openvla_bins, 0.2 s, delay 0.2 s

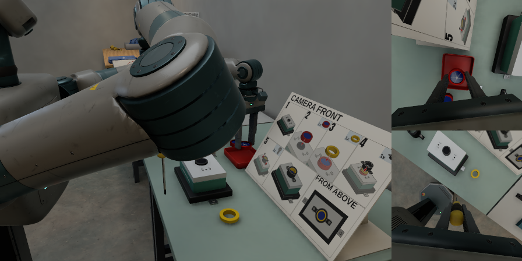R -75 24 671, 1 93 38, 71 26 -66, 29. L 176 46 1075, 1 93 37, -85 21 -49, 51. Base. Camera 511, -1 -93 -37

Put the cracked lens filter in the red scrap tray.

128 128 128 128 128 128 39 127 143 135 128 128 128 82 128 128 128
